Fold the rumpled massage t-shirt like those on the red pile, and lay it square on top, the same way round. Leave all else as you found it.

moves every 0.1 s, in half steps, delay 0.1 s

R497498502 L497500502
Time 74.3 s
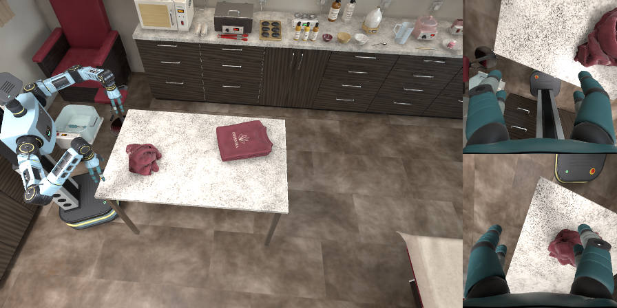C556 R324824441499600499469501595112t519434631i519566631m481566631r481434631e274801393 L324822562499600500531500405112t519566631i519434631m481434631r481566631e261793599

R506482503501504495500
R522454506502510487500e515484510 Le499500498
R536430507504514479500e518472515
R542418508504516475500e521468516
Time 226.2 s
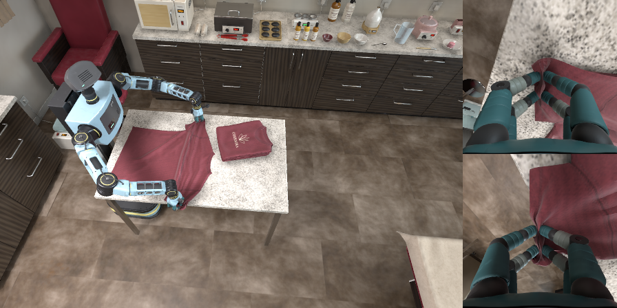C556 R422882414498600499554502584001t518489629i519506628m481509629r481492629e352799406 L447882580499600499539500408001t519511629i519494627m481493628r481509628e374826613

B510501479
hold
hold
hold
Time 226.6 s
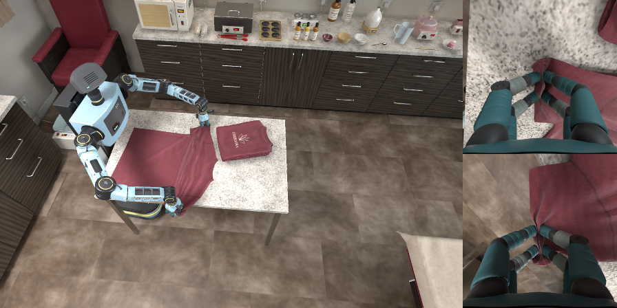C556 R420883408498600500558502581001t518489629i519506628m481509629r481492629e348799403 L454882571499600500535500406001t519511629i519494627m481493628r481509628e385826608

R500500500500500500500
hold
hold
hold
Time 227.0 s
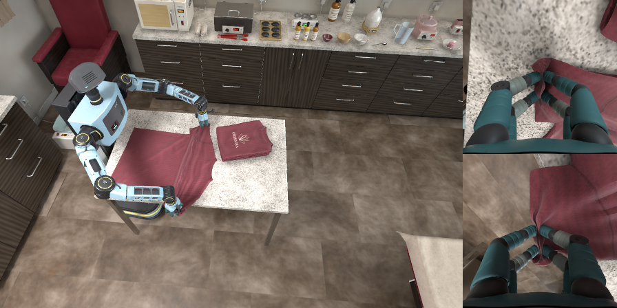C556 R420883408498600500558502581001t518489629i519506628m481509629r481492629e349799403 L454882572499600500535500406001t519511629i519494627m481493628r481509628e385826608

hold
hold
hold
hold
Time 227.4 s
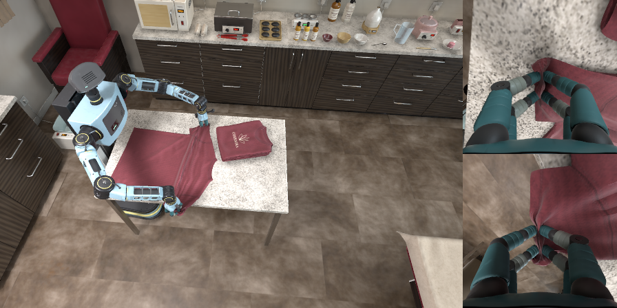C556 R420883408498600500558502581001t518489629i519506628m481509629r481492629e349799403 L454882572499600500535500406001t519511629i519494627m481493628r481509628e385826608

hold
hold
R500472512497494499500 L497498499
R501446522497488499500
R504426535497482499500 L498498497
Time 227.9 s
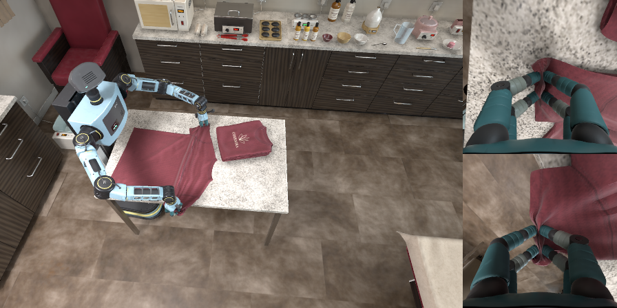C556 R420881409498600499557502582001t518489629i519506628m481509629r481492629e348798402 L454882571499600500535500406001t519511629i519494627m481493628r481509628e385826608

R505422541497482499500 L498500497
R508422549497480499500
R509424555496480500500
R509428564496480500500
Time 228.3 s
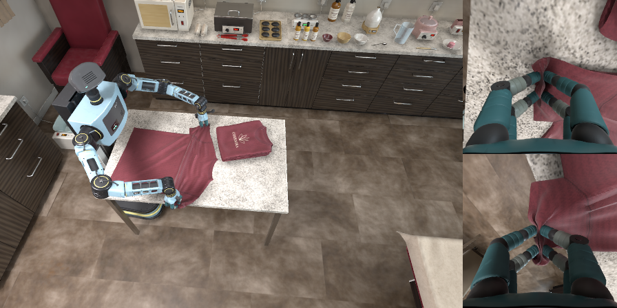C556 R421870414499600497549503587001t518489629i519506628m481509629r481492629e348794402 L454882571499600500535500406001t519511629i519494627m481493628r481509628e385826607

R510434568496480500500
R510438573497480499500
R510442577496480498500
R510450582497482499500
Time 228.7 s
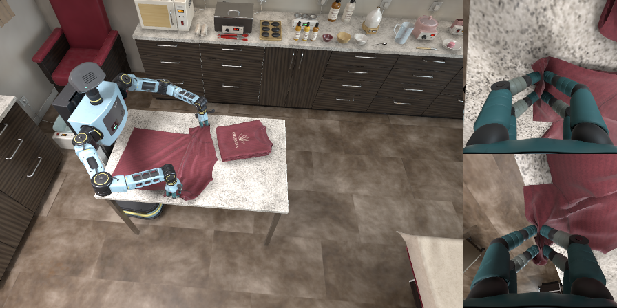C556 R424857427500600494537505593001t519489629i519506628m481509629r481492629e352790404 L454882571499600500535500406001t519511629i519494627m481493628r481509628e385826607

R511456586497482499500
R513464590497480499500e544482537
R513468594497480499500e544482539
R511476595496480498500e547482545
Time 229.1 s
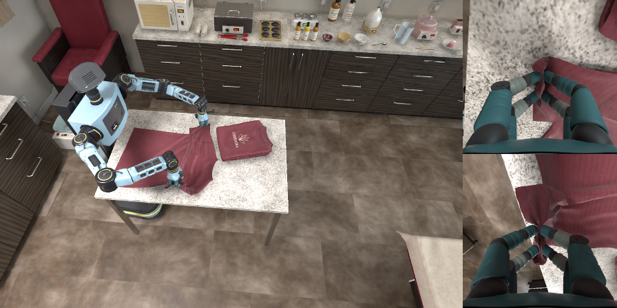C556 R426850441501600492527507596001t519489629i519506628m481509629r481492629e358787409 L454882571499600500535500406001t519511629i519494627m481493628r481509628e385826607

R511484595496480498500e546488547
R513492594496480498500e545496550
R513500594497480499500
R513508594497480499500 L497498499
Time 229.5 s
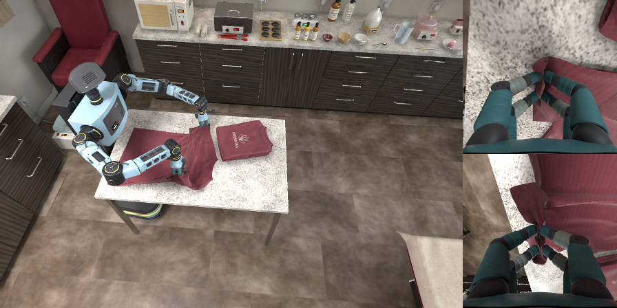C556 R429848457503599490515509598001t519489629i519506628m481509629r481492629e366785417 L454882571499600500535500406001t519511629i519494627m481493628r481509628e385826607

R513516594497480499500
R512522592496480498500
R512528588496480498500
R511536584496480498500
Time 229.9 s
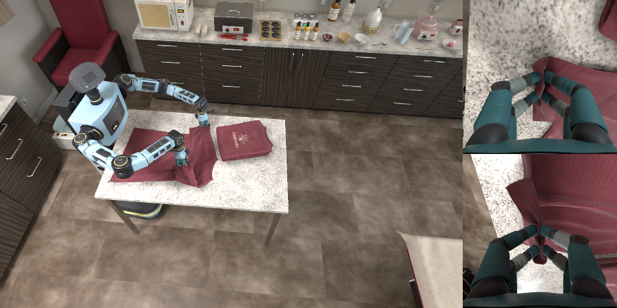C556 R431850471504599489505511599001t519489629i519506628m481509629r481492629e371786425 L454882571499600500535500406001t519511629i519494627m481493628r481509628e385826607

R511544579498480497500
R509550576498480497500
R509556571496480498500
R507560568496480498500
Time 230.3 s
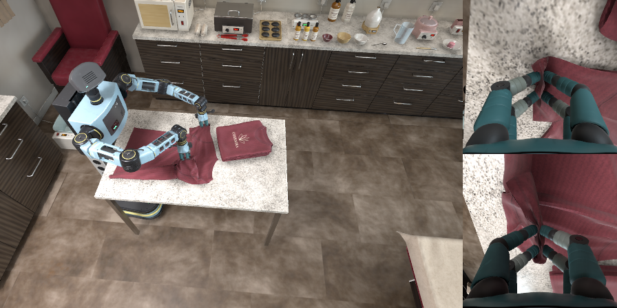C556 R434857484506599487494513599001t519489629i519506628m481509629r481492629e377790436 L454882571499600500535500406001t519511629i519494627m481493628r481509628e385826607

R504564562496480498500
R503568554498480497500
R504572546498480497500
R504574539498480497500
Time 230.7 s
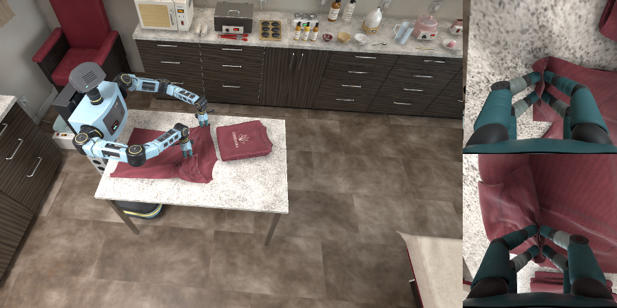C556 R435869496509599485482516597001t519489629i519506628m481509629r481492629e380797449 L454882571499600500535500406001t519511629i519494627m481493628r481509628e385826607

R502570531496482498500
R500550521499486498500
hold
hold
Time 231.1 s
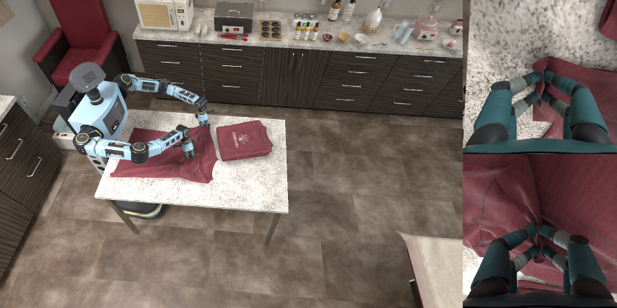C556 R436880502511598485473518595001t519489629i519506628m481509629r481492629e380802455 L454882571499600500535500406001t519511629i519494627m481493628r481509628e385826607

hold
hold
hold
hold
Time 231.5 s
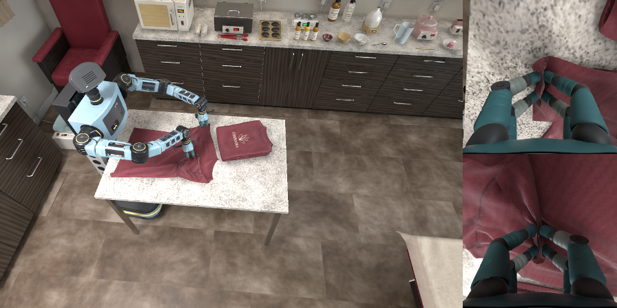C556 R436880502511598485472517595001t519489629i519506628m481509629r481492629e380802455 L454882571499600500535500406001t519511629i519494627m481493628r481509628e385826607

hold
R498500497
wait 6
R498498501
Rt500512494i500482490m500479488r500520488
R499496503t500500499i500499499m500496498r500504498
